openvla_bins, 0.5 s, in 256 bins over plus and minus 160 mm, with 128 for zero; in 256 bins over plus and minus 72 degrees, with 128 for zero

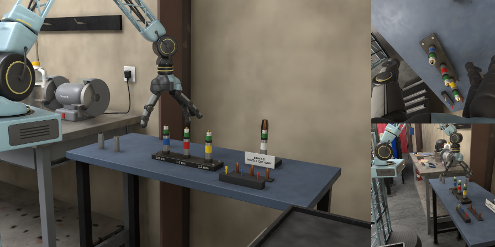R -73 -13 1501, 1 98 19, 92 -9 39, 152, tips 0 -91 176, 30 125 157, 0 89 178, -30 124 157. Camera 449, 0 -98 -20

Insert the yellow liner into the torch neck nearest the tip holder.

169 141 102 129 128 127 205 128 141 128 128 128 128 128 114 128 128 128 128
